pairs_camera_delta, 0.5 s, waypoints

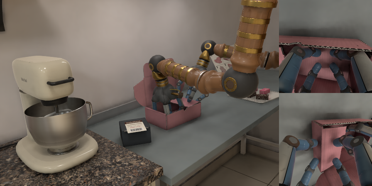R 258 29 1311, -36 93 6, -93 -37 6, 65, tips 0 -42 179, 42 -1 179, 0 42 179, -42 0 179. L 152 121 1233, 25 89 37, -12 41 -90, 40, tips 0 30 179, 30 0 179, 0 -30 179, -30 0 179. Base. Camera 1351, -8 -96 -27

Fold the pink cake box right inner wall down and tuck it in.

R: position x=-3 y=+10 z=-1 rotation rx=+7.9 ry=+3.8 rz=-10.5 grip=-1 thumb thumb_x=+0 thumb_y=+0 thumb_z=+0 index index_x=+1 index_y=+0 index_z=+1 middle middle_x=+0 middle_y=+0 middle_z=+0 ring ring_x=+1 ring_y=+0 ring_z=+0 | L: position x=+2 y=+6 z=+0 rotation rx=+0.4 ry=+0.1 rz=-0.6 grip=+8 thumb thumb_x=+0 thumb_y=+8 thumb_z=+4 index index_x=+0 index_y=+0 index_z=+0 middle middle_x=+0 middle_y=+0 middle_z=+0 ring ring_x=-2 ring_y=+0 ring_z=+1 | base forward=+0 left=+0 turn_left=+0.0
